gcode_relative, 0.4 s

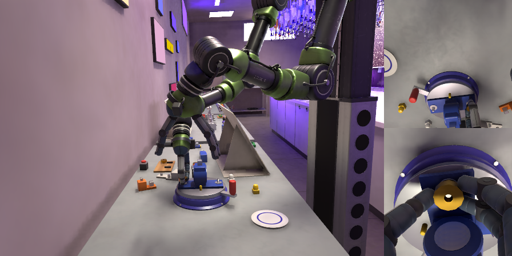R 565 77 74, 0 1 -100, -31 -95 -1, 21, tips 0 -20 146, 12 18 147, -12 17 147. L 600 320 233, 0 0 -100, 86 -50 0, 126, tips 0 75 145, 12 -74 147, -12 -74 147. Base. Camera 743 989 415, -23 -96 -18, -97 24 -4

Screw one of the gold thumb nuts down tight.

T1 G91 G1 X0.3 Y0.3 Z0.1 A0.0 B-0.3 C-3.7 S6.0
